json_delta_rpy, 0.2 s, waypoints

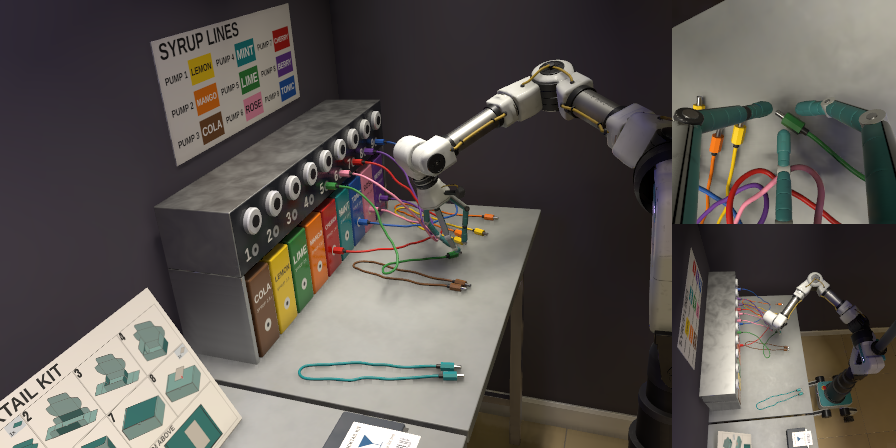R 502 -382 924, -27 -27 -92, 66 65 -38, 29, tips 0 -21 200, 18 10 199, -18 10 199. Base. Camera 128 1101 1681, 40 -82 -41, -91 -39 -10

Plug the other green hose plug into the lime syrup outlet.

{"arm": {"position": {"x": 22.7, "y": 8.3, "z": -7.5}, "rotation": {"roll": -0.1, "pitch": -0.5, "yaw": 1.7}, "thumb": {"thumb_x": 0.0, "thumb_y": 0.4, "thumb_z": -0.5}, "index": {"index_x": 0.5, "index_y": 0.0, "index_z": -0.1}, "middle": {"middle_x": -0.3, "middle_y": 0.2, "middle_z": 0.1}}, "base": {"forward": 0.0, "left": -0.1, "turn_left": 0.0}}
